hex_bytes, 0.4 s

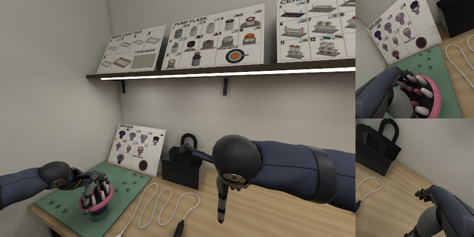R 137 306 274, 0 100 0, 52 0 85, 96, tips 15 -12 123, 21 106 124, 4 106 125, -13 107 122, -28 104 102. L -330 431 401, 4 100 3, 0 3 -100, 96, tips 16 19 120, 21 -109 123, 4 -109 124, -12 -105 122, -28 -101 104. Base. Head 32 14. Camera 541, 0 25 97, 100 0 0

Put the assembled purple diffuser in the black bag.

800800800800800800000800800800800800800800800800800800800800800800800800800800800800000800800800800800800800800800800800800800800800800800800800800
